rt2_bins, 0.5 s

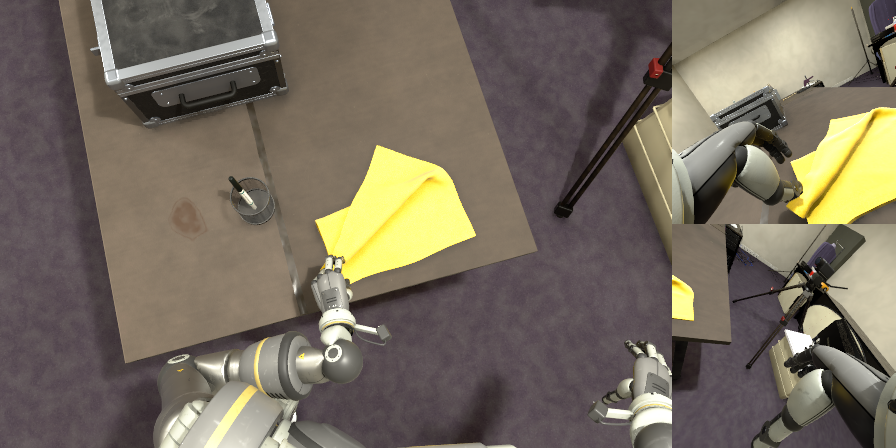R 632 -305 254, 0 0 -100, 100 0 0, 81, tips 13 -10 103, 18 89 104, 3 89 105, -11 90 102, -24 88 86. L 563 177 109, 46 10 -88, -57 -73 -38, 30, tips 13 -18 105, 20 -61 105, 6 -61 105, -8 -34 56, -18 -33 50. Camera 451 115 1181, 17 11 -98, 50 -87 -1

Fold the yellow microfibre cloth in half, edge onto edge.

0 128 128 128 128 128 128 0 128 128 128 128 128 128 128 128 128 128 128 128 128 128 128 192 140 122 107 143 186 153 128 129 128 128 127 128 128 128 128 128 128 128 128 128 128
